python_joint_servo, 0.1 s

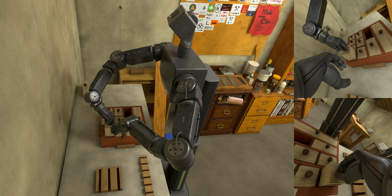R joints 77 11 -108 67 125 -73 -109, 440 5 174, 1 1 -100, -89 45 0, 8, tips 12 28 104, 20 48 104, 5 50 105, -8 36 47, -18 35 43. L joints 57 69 -85 130 60 -41 7, 384 159 229, 0 0 -100, -53 85 -1, 30, tips 12 -18 104, 20 -60 105, 5 -61 105, -9 -34 56, -18 -33 50. Torso joints 940. Base. Camera 430 903 1068, -18 -77 -61, -98 16 9
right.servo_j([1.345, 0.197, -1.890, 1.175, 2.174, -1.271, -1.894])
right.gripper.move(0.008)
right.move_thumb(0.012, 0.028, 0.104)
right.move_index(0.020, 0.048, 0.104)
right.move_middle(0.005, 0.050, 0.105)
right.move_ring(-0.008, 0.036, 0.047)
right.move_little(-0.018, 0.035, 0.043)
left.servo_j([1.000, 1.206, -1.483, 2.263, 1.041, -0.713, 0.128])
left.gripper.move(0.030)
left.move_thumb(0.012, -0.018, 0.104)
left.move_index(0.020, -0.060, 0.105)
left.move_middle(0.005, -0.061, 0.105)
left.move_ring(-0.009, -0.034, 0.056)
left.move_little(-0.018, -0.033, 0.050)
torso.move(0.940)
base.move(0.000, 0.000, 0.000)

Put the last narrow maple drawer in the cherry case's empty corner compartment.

right.servo_j([1.339, 0.195, -1.890, 1.167, 2.171, -1.270, -1.900])
right.gripper.move(0.000)
right.move_thumb(0.011, 0.041, 0.100)
right.move_index(0.019, 0.044, 0.103)
right.move_middle(0.005, 0.040, 0.100)
right.move_ring(-0.008, 0.035, 0.047)
